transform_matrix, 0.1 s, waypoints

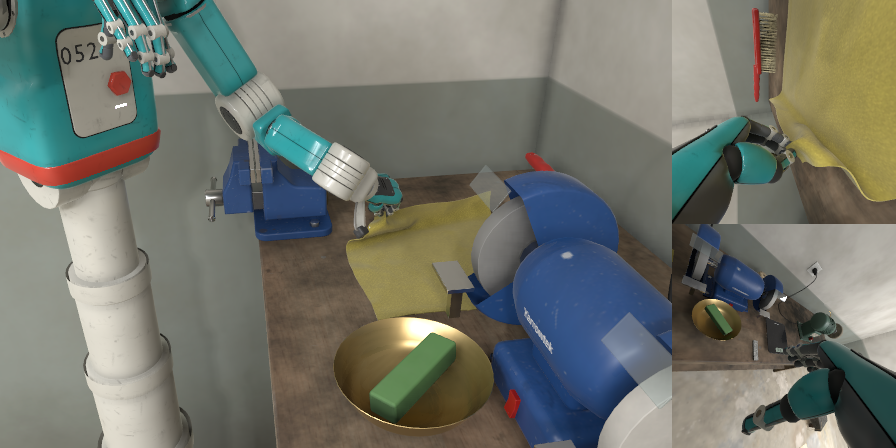R 294 -100 380, 0 0 -100, 100 0 0, 63, tips 10 -8 81, 14 69 82, 3 70 83, -8 70 80, -19 69 68. L 290 302 63, -43 40 -81, -58 -81 -9, 0, tips 10 -33 79, 13 -40 83, 3 -34 81, -8 -33 80, -18 -34 72. Camera 713 -398 492, -52 71 -48, 81 59 0
right matrix: -0.001 1.000 -0.003 0.294 1.000 0.001 -0.002 -0.100 -0.002 -0.003 -1.000 0.380; gripper: 0.063; thumb: 0.010 -0.008 0.081; index: 0.014 0.069 0.082; middle: 0.003 0.070 0.083; ring: -0.008 0.070 0.080; little: -0.019 0.069 0.068
left matrix: 0.694 -0.580 -0.426 0.290 -0.434 -0.809 0.396 0.302 -0.574 -0.090 -0.814 0.063; gripper: 0.000; thumb: 0.010 -0.033 0.079; index: 0.013 -0.040 0.083; middle: 0.003 -0.034 0.081; ring: -0.008 -0.033 0.080; little: -0.018 -0.034 0.072

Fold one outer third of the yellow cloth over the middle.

right matrix: -0.001 1.000 -0.002 0.294 1.000 0.001 -0.001 -0.100 -0.001 -0.002 -1.000 0.380
left matrix: 0.628 -0.627 -0.460 0.308 -0.454 -0.776 0.438 0.277 -0.632 -0.066 -0.772 0.053; thumb: 0.012 -0.044 0.073; index: 0.013 -0.027 0.078; middle: 0.003 -0.033 0.081; little: -0.018 -0.035 0.072
